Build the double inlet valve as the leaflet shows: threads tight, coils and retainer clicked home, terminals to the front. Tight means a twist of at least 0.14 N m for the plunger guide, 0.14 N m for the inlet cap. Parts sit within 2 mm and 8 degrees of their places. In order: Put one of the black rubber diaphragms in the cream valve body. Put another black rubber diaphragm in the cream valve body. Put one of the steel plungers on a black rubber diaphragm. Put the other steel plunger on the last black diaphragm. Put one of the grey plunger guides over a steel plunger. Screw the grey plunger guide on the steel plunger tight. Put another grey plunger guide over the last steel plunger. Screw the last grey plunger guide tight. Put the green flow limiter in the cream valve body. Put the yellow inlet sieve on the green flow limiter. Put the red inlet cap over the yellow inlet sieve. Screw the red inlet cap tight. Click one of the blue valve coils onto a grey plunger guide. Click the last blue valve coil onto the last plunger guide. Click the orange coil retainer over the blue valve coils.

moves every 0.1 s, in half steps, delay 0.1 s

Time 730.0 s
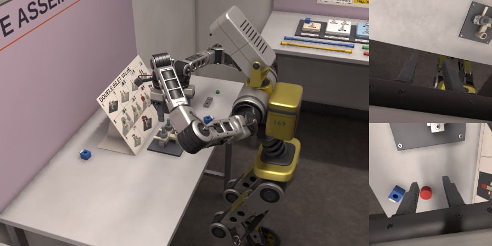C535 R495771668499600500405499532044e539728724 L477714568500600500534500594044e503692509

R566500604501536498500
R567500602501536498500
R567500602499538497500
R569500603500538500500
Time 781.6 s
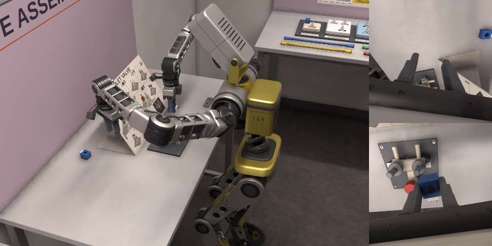C535 R478758641501600500527499596031e508686704 L422742577506600507419501559043e473696526

R482524480499516502500 L410578547507394500500
R494522494 L413580553509394501500
R500512500 L417578562508392502500
L420576569507394504500e461518574
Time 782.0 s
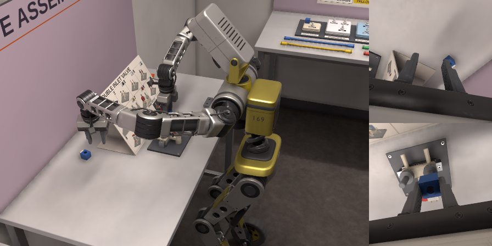C535 R476762638500600500534500594031e505687701 L405757586500599514400501493043e465699535

L427572573509398505500e466518582
R500500500 L434568572508406507500e468526586
L446560563506424506500
L462552549504444505500
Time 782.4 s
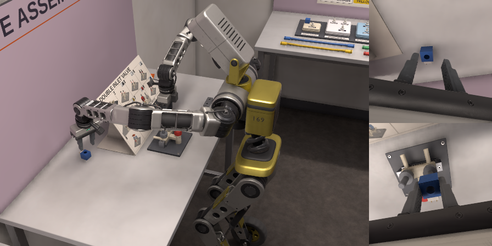C535 R476762638500600500534500594031e505688701 L389774602486598512435500424043e456706557

L478542529502466504500e490530536
L491528515501484503500e495524513
L496514507501494503500
hold
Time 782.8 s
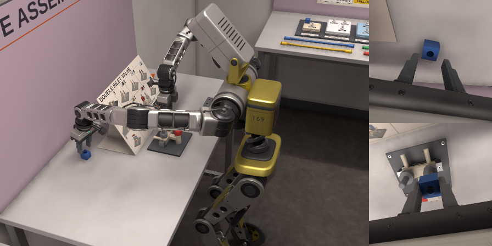C535 R476762638500600500534500594031e505688701 L386781606482598510449500414043e454711562

hold
hold
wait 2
R499502502 L500508500500498500500
R497504501 L500518500
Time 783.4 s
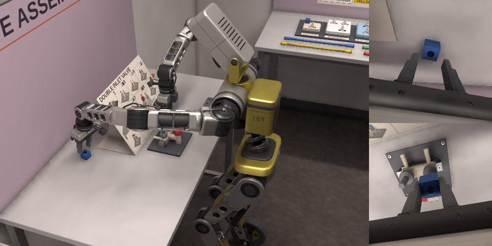C535 R476762638500600500534500594031e505687701 L385781606481598511449500414043e454711562

R498504499 L501530503501498498500
R500504500 L499536502
R500504500 L500530500
L500518500
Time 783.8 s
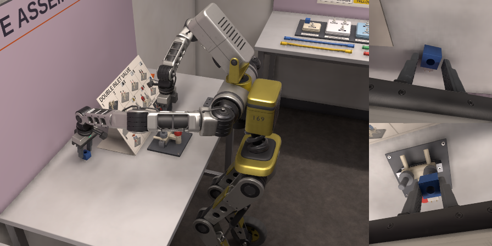C535 R476763638500600500534500594031e505688701 L385788606482598511450500413043e454715563

R500502500 L502510501
R499502502
R500502500
R499502497
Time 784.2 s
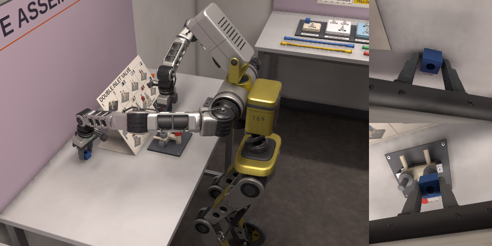C535 R475764638500600500534500594031e505688701 L386789607482598511450500413043e454716563

R501502498
R500504500
hold
R499506502
L498500499
